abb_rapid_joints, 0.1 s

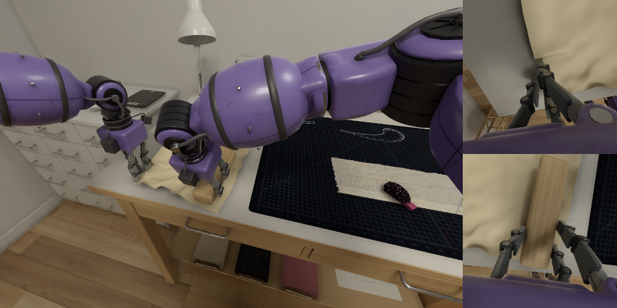R joints 133 26 -95 99 -101 76 109, 538 178 38, 39 -2 -92, -6 -100 0, 59. L joints 110 101 -93 103 -79 72 23, 534 416 19, 0 0 -100, -2 -100 0, 5. Torso joints 395. Camera 195 21 430, 75 21 -63, 26 -96 0
T_ROB_R: MoveAbsJ [133.1,25.6,-94.8,99.2,-101.4,76.1,108.5], vmax, fine, tool0;
T_ROB_R: g_MoveTo 59.3;
T_ROB_L: MoveAbsJ [109.9,100.5,-93.0,102.9,-79.4,72.1,23.4], vmax, fine, tool0;
T_ROB_L: g_MoveTo 5.0;
Set_torso [394.6];

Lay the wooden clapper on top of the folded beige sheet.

T_ROB_R: MoveAbsJ [132.9,25.1,-95.4,99.1,-102.1,76.1,109.2], vmax, fine, tool0;
T_ROB_R: g_MoveTo 45.7;
T_ROB_L: MoveAbsJ [109.1,101.0,-93.2,101.8,-79.6,71.7,22.8], vmax, fine, tool0;
T_ROB_L: g_MoveTo 7.2;
